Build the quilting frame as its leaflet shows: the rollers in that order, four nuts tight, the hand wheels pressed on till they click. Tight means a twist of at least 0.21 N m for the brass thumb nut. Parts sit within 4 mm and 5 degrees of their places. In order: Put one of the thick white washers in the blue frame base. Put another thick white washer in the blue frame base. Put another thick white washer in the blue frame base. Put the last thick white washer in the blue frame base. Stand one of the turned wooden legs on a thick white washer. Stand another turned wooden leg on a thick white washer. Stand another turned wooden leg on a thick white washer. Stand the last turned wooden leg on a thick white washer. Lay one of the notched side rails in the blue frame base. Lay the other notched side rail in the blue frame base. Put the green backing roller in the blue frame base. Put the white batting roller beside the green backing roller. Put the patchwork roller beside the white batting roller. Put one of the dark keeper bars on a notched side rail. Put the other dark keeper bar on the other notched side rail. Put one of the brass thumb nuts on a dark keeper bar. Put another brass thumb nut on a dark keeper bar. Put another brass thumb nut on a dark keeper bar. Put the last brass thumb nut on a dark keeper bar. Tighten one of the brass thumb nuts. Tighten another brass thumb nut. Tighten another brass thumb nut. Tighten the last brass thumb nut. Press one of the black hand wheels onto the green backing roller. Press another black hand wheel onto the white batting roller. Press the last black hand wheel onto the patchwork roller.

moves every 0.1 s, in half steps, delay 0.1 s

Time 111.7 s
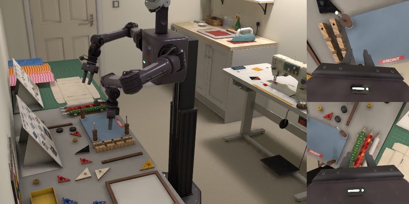C524 R394699769475591466421500561043e468624840 L444730670492600499482500598035e484636609

L514504411502468490500
L514502420503474492500
L511502441502484495500
L507502463
L503502483
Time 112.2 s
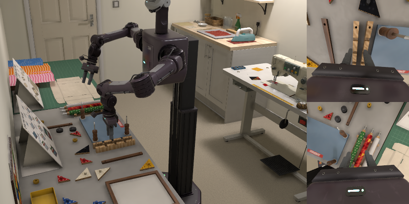C524 R394699769475591466421500561043e468624840 L447732649500600500459500591035e495636600

hold
hold
hold
L504508500
L505522502
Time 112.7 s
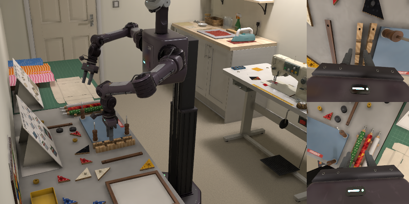C524 R394699769475591466421500561043e468624840 L446732648500600500459501591035e495636600

L506538504501498502500
L507550505
L505552502
L503546501
L503530501
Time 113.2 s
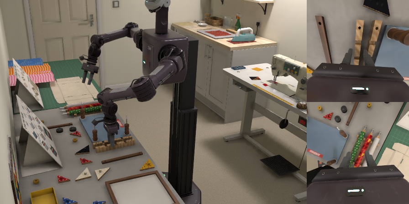C524 R394699769475591466421500561043e468624840 L447744649500600500458500591035e494642602

L504514500
L504506500
hold
hold
L501498497500500500466
hold
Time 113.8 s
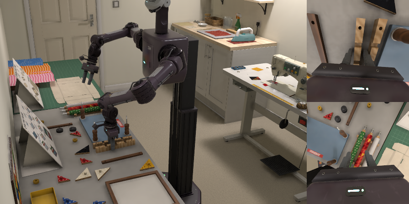C524 R394699769475591466421500561043e468624840 L448748649500600500458500591035e494643603

L502500499
hold
hold
hold
hold
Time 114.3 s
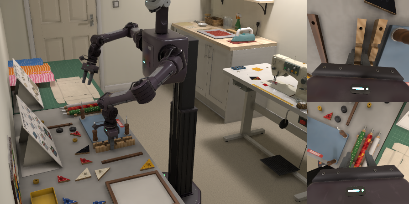C524 R394699769475591466421500561043e468624840 L448748649500600500458500591018e494644603

hold
L504488500
L504474500e496482497
L501454502
L500436504
L494424521
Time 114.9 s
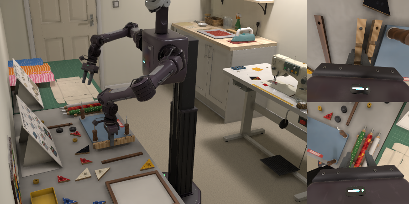C524 R394699769475591466421500561043e468624840 L448738650500600500458500591018e494638601

L489420537e470460512
L486418545e455432522
Re495502498 L487420546500502500500e453416527
L491430540e466426526
L493442530e476446523
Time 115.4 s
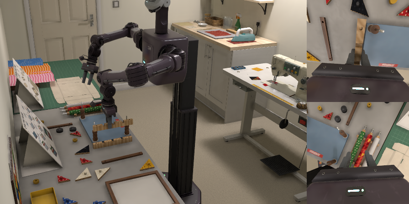C524 R394699769475591466421500561043e468624840 L444717661499600500459500591018e485621606

L496458520e482458522
L499470512e488468517
L499482507e494478510
L498488505e491484513
hold
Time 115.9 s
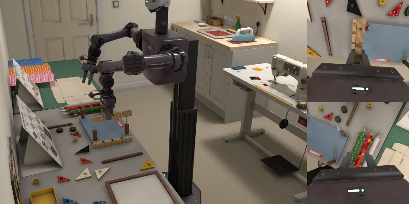C524 R394699769475591466421500561043e468624840 L442709665500600500459500591018e482612610

hold
hold
L496502511
L491506522502500499500
L489508528
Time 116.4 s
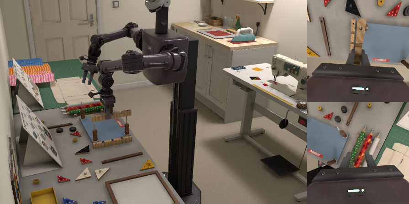C524 R394699769475591466421500561043e468624840 L441710668500600500459500591018e480613612

L493508526
L498508514
L501508502
L504508498
L504506498
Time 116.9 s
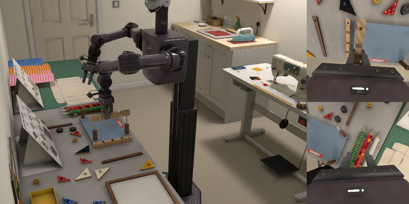C524 R394699769475591466421500561043e468624840 L439713671500600500459500591018e477615615

L504506498
L503506501
L503506501
L502504499
hold
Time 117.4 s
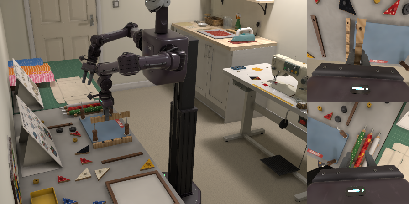C524 R394699769475591466421500561043e468624840 L439715671500600500459500591018e477616615

hold
hold
L502504499
L502510499
L504512498
L504512498
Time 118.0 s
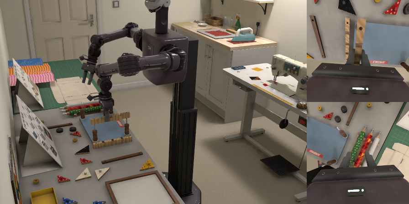C524 R394699769475591466421500561043e468624840 L439717671500600500459500591018e477617615

L502512499
L502514499
L502520499
L503524501
L503526501
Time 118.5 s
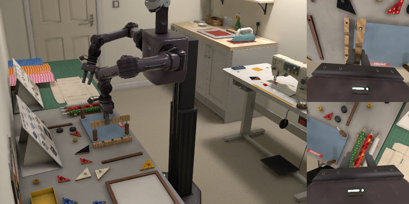C524 R394699769475591466421500561043e468624840 L439722671500600500459500591018e476620616

L502524499501500502500
L502520499499500503500
L504516498499500503500
L504510500
L504504498499500503500
